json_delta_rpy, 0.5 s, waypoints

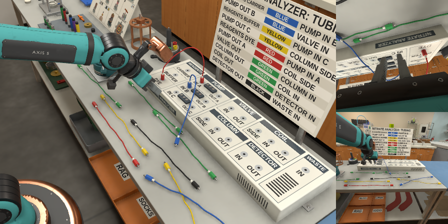R 625 -139 120, 59 -9 -80, 13 99 -1, 24. Camera 105 -848 769, 48 59 -65, 78 -63 0

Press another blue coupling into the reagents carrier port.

{"arm": {"position": {"x": -40.0, "y": -27.8, "z": -10.6}, "rotation": {"roll": 2.8, "pitch": 18.8, "yaw": 15.2}}}
